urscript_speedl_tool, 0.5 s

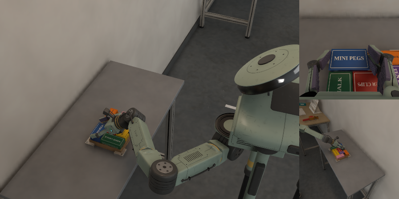R -239 1342 1243, -71 62 32, 41 0 91, 87. Camera 1404, 0 68 73, 100 0 0

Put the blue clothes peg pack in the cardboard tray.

speedl(in_tool([-0.015, -0.001, 0.012, 0.00, 0.00, 0.00]), a=5)
rq_move(83)
